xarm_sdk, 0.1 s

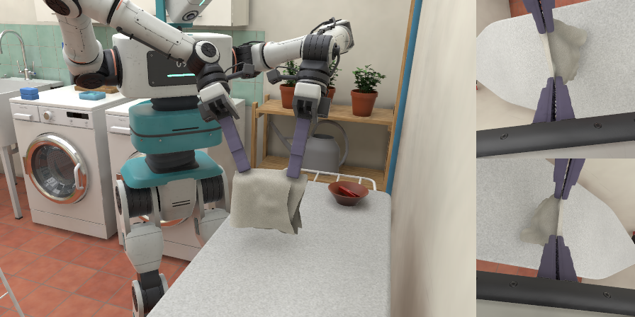R 541 -5 1048, 62 10 -78, 69 -55 47, 2. L 605 76 1047, 30 -36 -88, -69 55 -46, 3. Camera 1225 -338 1345, -85 40 -35, 42 91 1
right.set_servo_cartesian([541.4, -4.6, 1048.5, 148.8, -24.2, 65.5])
right.set_gripper_position(11)
left.set_servo_cartesian([605.4, 76.3, 1046.6, -152.4, -4.8, -131.2])
left.set_gripper_position(20)

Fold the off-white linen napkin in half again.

right.set_servo_cartesian([541.0, -5.0, 1048.5, 148.8, -24.0, 65.5])
right.set_gripper_position(0)
left.set_servo_cartesian([605.5, 76.6, 1046.6, -152.3, -4.8, -131.1])
left.set_gripper_position(37)
